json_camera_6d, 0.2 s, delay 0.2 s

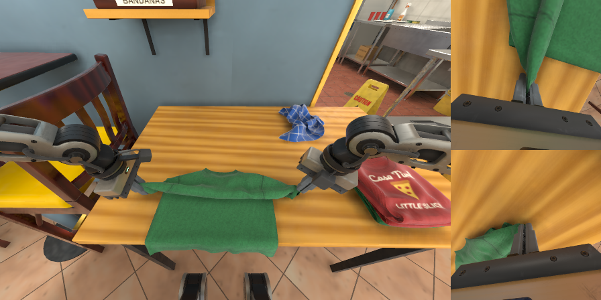R 220 106 427, -17 63 76, 82 52 -24, 2. L -239 116 443, 17 61 78, 1 79 -62, 4. Base. Head 0 45. Camera 415, 0 -71 -71
{"right": {"position": [0.220, 0.106, 0.427], "rotation": [0.544, -0.584, 0.602, 0.821, 0.516, -0.242], "gripper": 0.002}, "left": {"position": [-0.239, 0.116, 0.443], "rotation": [0.985, -0.112, -0.131, 0.008, 0.788, -0.616], "gripper": 0.004}, "base": [0.000, 0.000, 0.000], "head": [-0.001, 0.786]}

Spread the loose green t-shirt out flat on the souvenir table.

{"right": {"position": [0.221, 0.090, 0.447], "rotation": [0.544, -0.601, 0.585, 0.821, 0.523, -0.227], "gripper": 0.004}, "left": {"position": [-0.240, 0.096, 0.464], "rotation": [0.987, -0.101, -0.128, 0.011, 0.826, -0.564], "gripper": 0.006}, "base": [0.000, 0.000, 0.000], "head": [-0.001, 0.786]}
